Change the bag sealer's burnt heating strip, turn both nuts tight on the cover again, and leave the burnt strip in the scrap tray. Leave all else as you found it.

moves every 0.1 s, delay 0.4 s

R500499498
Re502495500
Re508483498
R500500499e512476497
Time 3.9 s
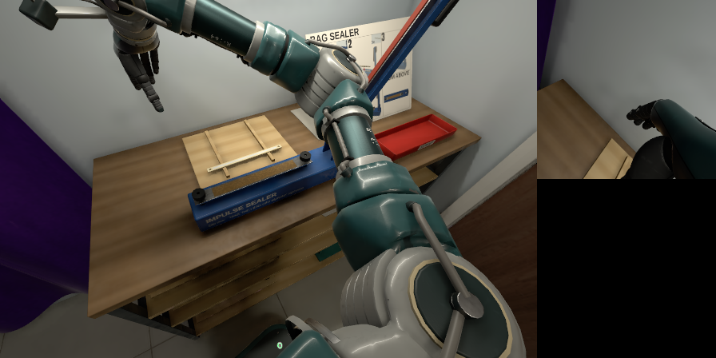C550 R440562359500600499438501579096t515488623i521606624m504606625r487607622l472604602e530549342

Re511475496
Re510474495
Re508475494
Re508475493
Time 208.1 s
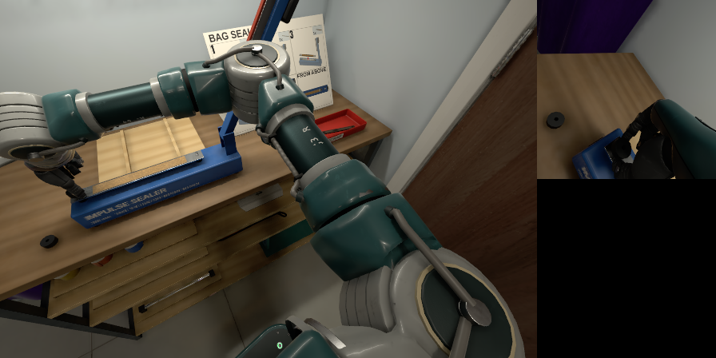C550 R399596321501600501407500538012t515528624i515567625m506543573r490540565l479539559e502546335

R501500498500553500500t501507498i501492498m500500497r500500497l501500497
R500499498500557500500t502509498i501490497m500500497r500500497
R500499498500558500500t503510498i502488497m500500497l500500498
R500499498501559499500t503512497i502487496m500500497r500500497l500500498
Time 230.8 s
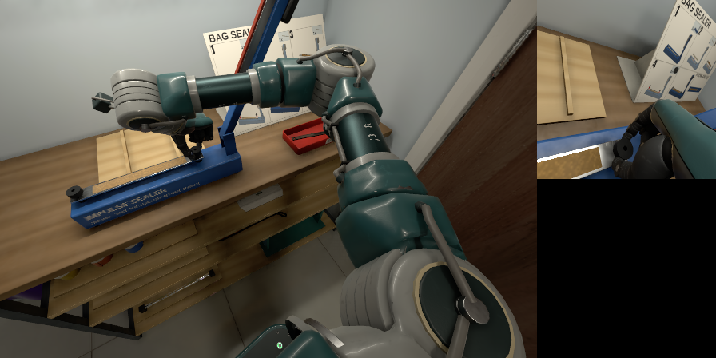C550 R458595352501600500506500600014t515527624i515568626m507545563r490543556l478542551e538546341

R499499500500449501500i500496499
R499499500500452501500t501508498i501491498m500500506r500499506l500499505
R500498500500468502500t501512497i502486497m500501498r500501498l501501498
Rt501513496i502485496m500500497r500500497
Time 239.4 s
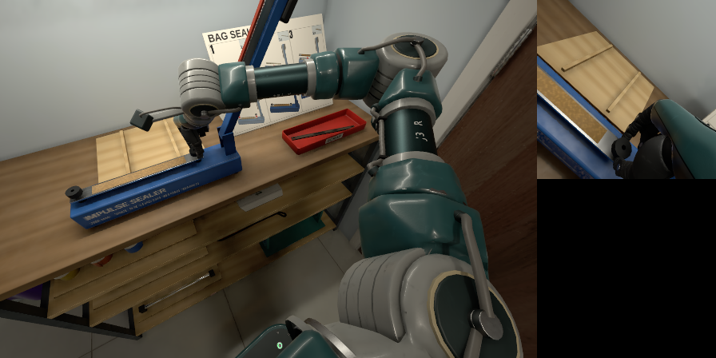C550 R458596352500600499465500594010t514530624i516566625m507543565r490540558l478540553e549541339

R500500498500513499500t500501500i501500500m500499501r500500501l500500501
R501500499500485499500t501499500i501501500r500499501
R501499499500463499500t500499500i500501500e533499500
R500499499500450500500t500498500i500502500
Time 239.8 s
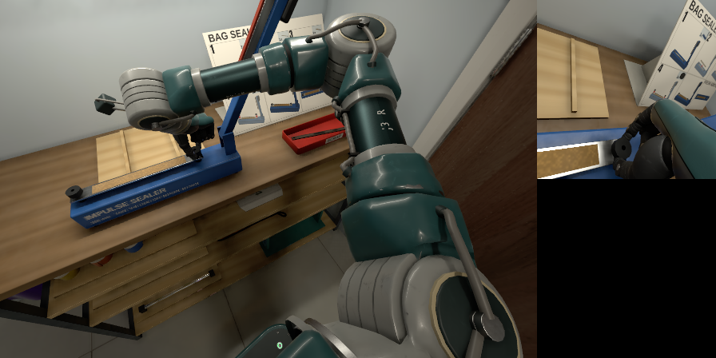C550 R458596352499600500531501595011t514529624i515566625m507544563r490541557l478541552e531536339

R500499499500447500500t500500499i500500499
R500499499500446500500t500498500i500502500
R499499500500446501500t501501500i499500500m500500509r500499506l501498506
R499499500500449501500t501503500i499497500m500500510r500500508l501498507e535512493
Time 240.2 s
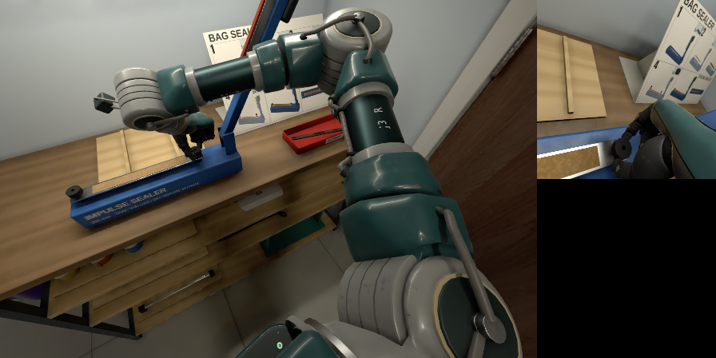C550 R458596352500600500502500600013t514527624i516568626m507543564r490541558l478541553e542536339

R499499500501454501500i500495500
R499498500501462502500i500495500
R499499500500479502500t501504499i501496499
R500499499499499501500t500511497i502491497m500500497r500500497l500500498
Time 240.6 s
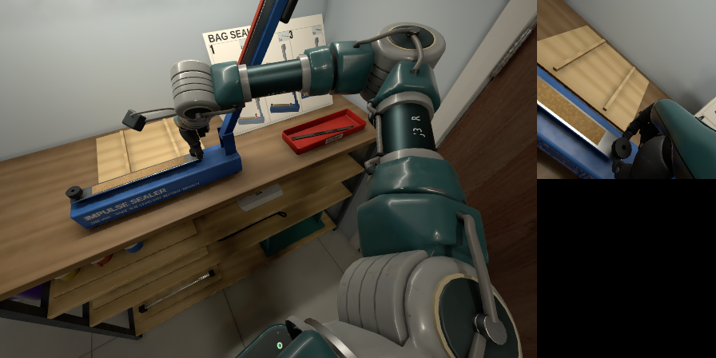C550 R458596352501600500431501573014t514527624i515569625m507543569r490540561l479539556e558542337

R500500498499520500500t500516495i502486495l501500497
R500499498500535500500i502487496m500500497r500500497e490499503
R500499498500545500500m500500497r500500497l501501497
R500499498500551500500t502514496i502487496m500500497
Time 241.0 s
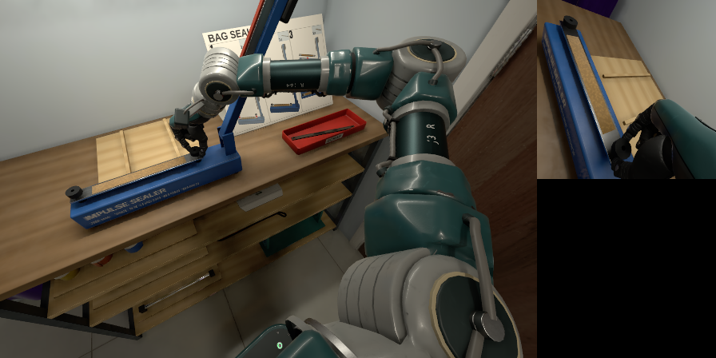C550 R457596353500600500407500538011t516528624i515566625m507543574r490541566l479539560e562544336

R500499498500554499500m500500497r500500497l500500498
R500499498500555499500t503514496m500500497r500500497l500500498e449484505
R500499498500556499500
R500499498500555499500t503513497i501488497m500500498r500500498l500500498e448489500
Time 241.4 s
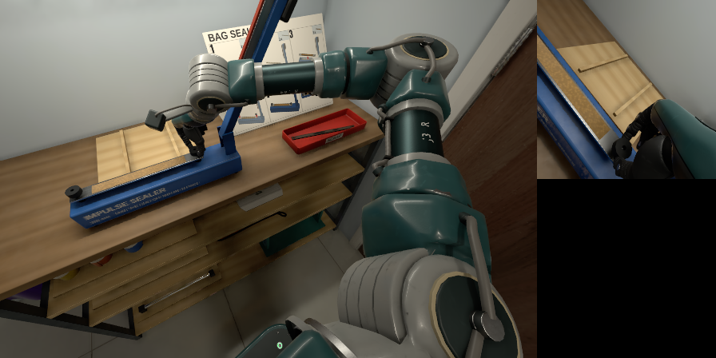C550 R458595352500600499439500579009t514530624i516566625m507543569r490540561l479539556e554541338

R500499498500538499500t501506499i500495499m500500499r500501500l501500500e464491498
R500499498500513499500t499500500i500501500m500500501r500500501l500500501
R501499499500485499500t500499500
R501499500500462499500t500498500i500501500
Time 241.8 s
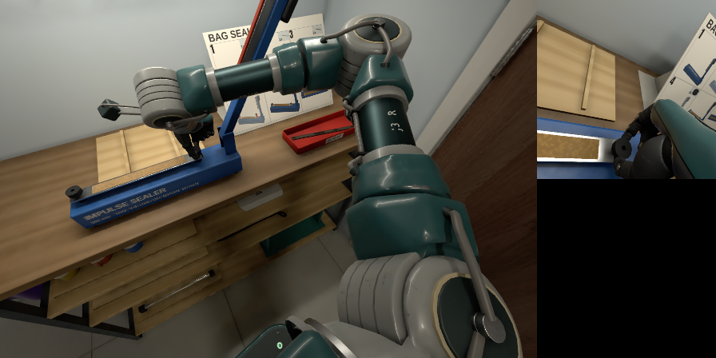C550 R458596352499600499514501599009t514530624i516566625m507543566r490540558l479540553e534536340

R501499499500450500500t500498500i500502500
R500500499500447500500t499498499i500503500
R499500499500446501500e549510494
R499500499500446501500t500499500i500499500m500500502r500500502l500500501
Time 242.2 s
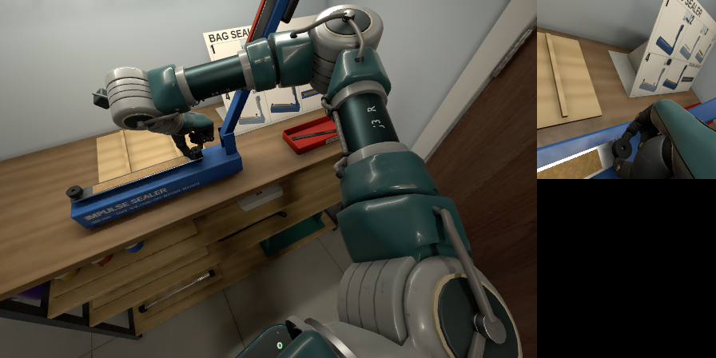C550 R458596352501600500511500599013t515527624i516567625m507543567r491540559l479540554e537535339

R499499499501449501500t501499500m500500505l501499502
R499499500501453501500i500499500m499500505l501499503
R499499500500461501500t501502500i499501500m499500505r499500506l500500505
R499499500500479502500t500503501
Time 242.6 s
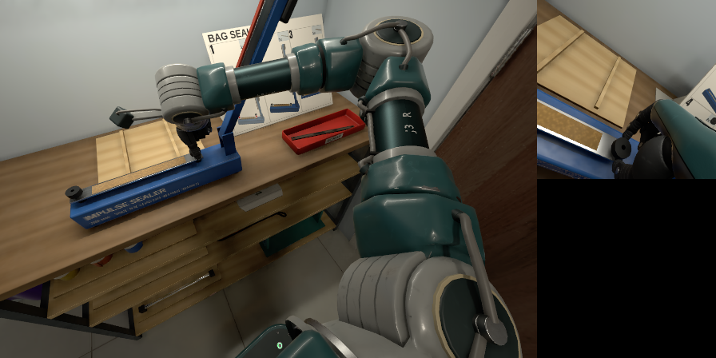C550 R458596352501600499447501585016t514525623i516570625m507543567r491540559l479540554e555539338

Rt500503501
Rt500503500i500501500r500500501
Ri501496500r500500499
Rt501507498i501491499m500501498r500500497l501500498
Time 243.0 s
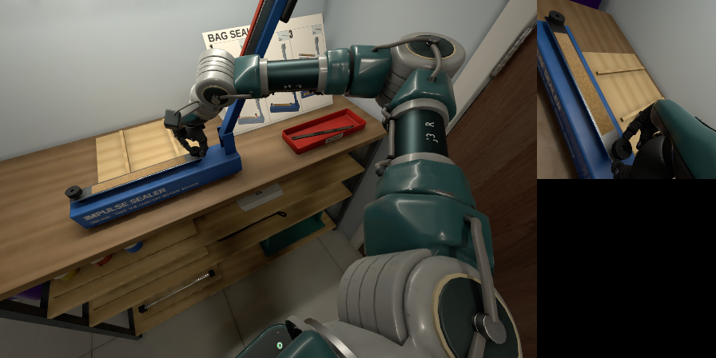C550 R457596353501600500408501539015t515526624i515570625m506543573r490540564l479539558e562543336

Rt502513496i502486497m500500497l501500497
Rt501514496i501488497m500500497r500500497
R500499498500503499500t501515496i501487496m500500497r500500497l501500497
R500499498500517499500m500500497r500500497
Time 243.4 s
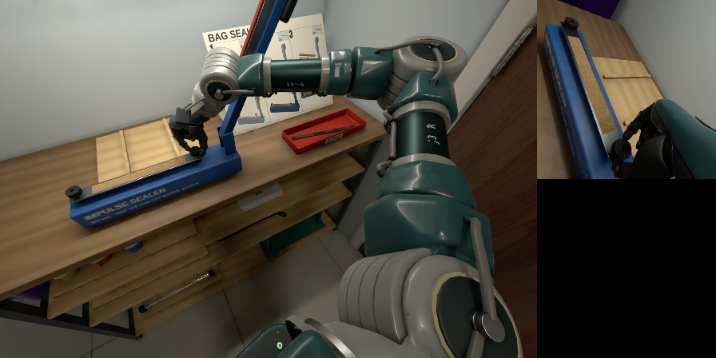C550 R457596353500600500407500538013t515528624i516569625m506543574r490540566l478539560e562543336

R500500498500532500500m500500497r500500497l500500498
R500500497500543500500t503515496m500500497r500501497l500500498
R500501498500550499500m500500497l500501498
R500500498500554499500
